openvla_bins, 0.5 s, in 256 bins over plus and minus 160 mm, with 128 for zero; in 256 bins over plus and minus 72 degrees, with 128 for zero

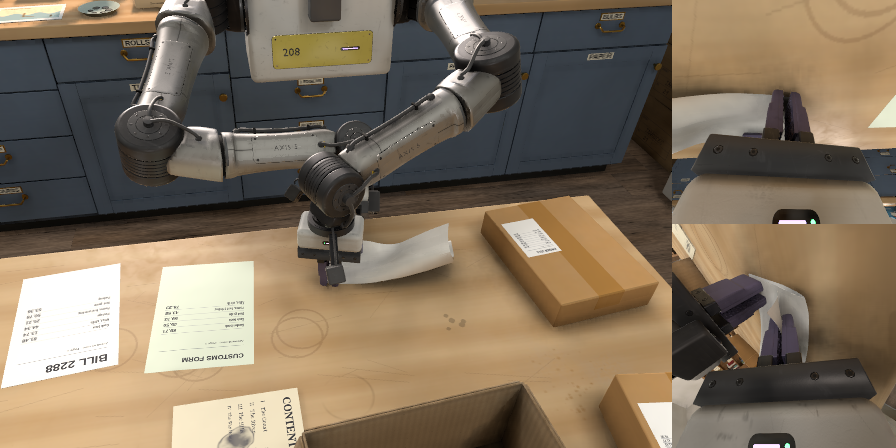R 25 38 945, -1 99 -13, -1 13 99, 2. L -9 78 901, -1 77 63, -99 -8 8, 7. Base. Camera 1503, 1 -78 -63

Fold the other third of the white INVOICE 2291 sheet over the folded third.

128 128 128 128 128 128 0 132 111 113 128 128 128 23 128 128 128
